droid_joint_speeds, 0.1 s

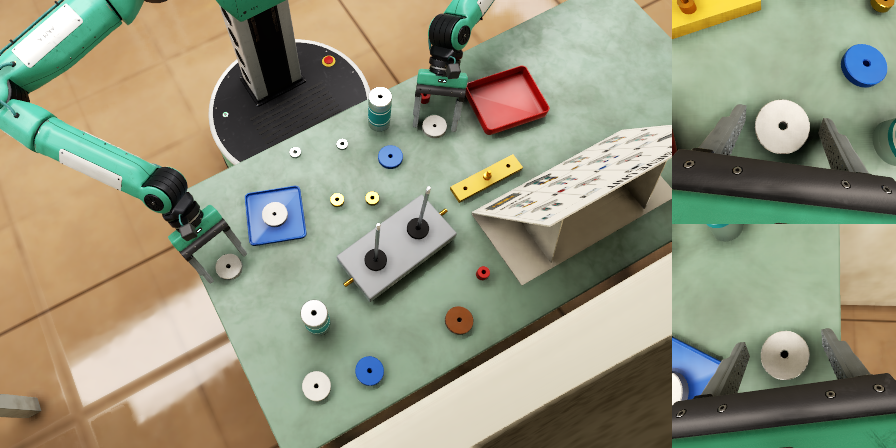R joints 64 79 -81 114 -129 40 -139, 600 -418 38, 66 12 -74, 18 -98 0, 80. L joints 68 59 -91 125 -137 45 -140, 543 166 18, 52 -43 -74, -64 -77 0, 80. Torso joints 505. Base. Camera 1042 -342 1155, -33 15 -93, 51 86 -5

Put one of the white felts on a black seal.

[0.00, 0.00, 0.00, 0.00, 0.00, 0.00, 0.00, 0.28, 0.00, 0.00, 0.00, 0.00, 0.00, 0.00, 0.00, 0.27, 0.000, 0.000, 0.000, 0.00]
